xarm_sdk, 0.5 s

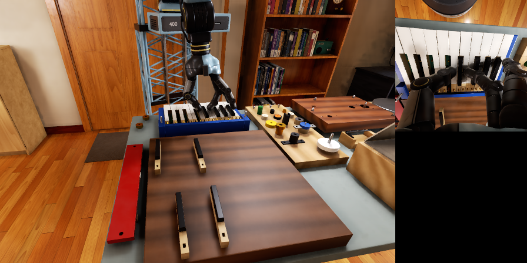R 523 -71 40, 5 8 -100, 25 96 9, 16, tips 0 -23 175, 30 99 175, 0 17 177, -30 96 176. Camera 1136 -387 337, -78 37 -51, 42 91 1
arm.set_servo_cartesian([523.0, -71.4, 40.3, 174.6, 1.7, 165.0])
arm.set_gripper_position(90)
arm.move_thumb(0.0, -22.8, 174.6)
arm.move_index(30.3, 98.7, 175.2)
arm.move_middle(0.0, 16.5, 177.3)
arm.move_ring(-30.3, 95.7, 175.6)

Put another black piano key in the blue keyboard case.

arm.set_servo_cartesian([583.3, -97.8, 68.8, 174.5, 1.5, 164.8])
arm.set_gripper_position(98)
arm.move_thumb(0.0, -21.2, 175.8)
arm.move_index(30.3, 122.1, 159.0)
arm.move_middle(0.0, 19.8, 178.0)
arm.move_ring(-30.3, 121.3, 160.0)
